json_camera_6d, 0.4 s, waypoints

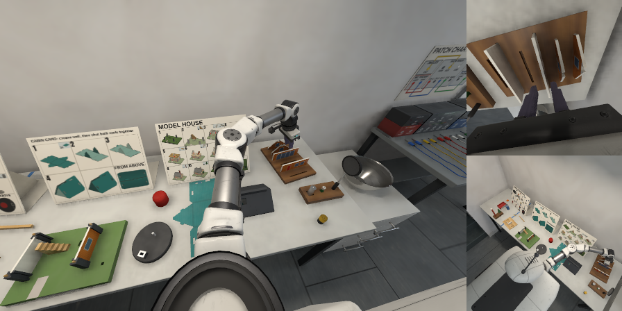R 296 -60 828, 26 62 74, -34 -66 67, 26. Base. Camera 651, 0 -71 -70
{"arm": {"position": [0.296, -0.060, 0.828], "rotation": [-0.905, 0.423, -0.040, -0.338, -0.658, 0.673], "gripper": 0.026}, "base": [0.000, 0.000, 0.000]}

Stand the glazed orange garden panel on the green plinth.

{"arm": {"position": [0.295, -0.051, 0.837], "rotation": [-0.905, 0.424, -0.037, -0.337, -0.661, 0.670], "gripper": 0.026}, "base": [0.000, 0.000, 0.000]}
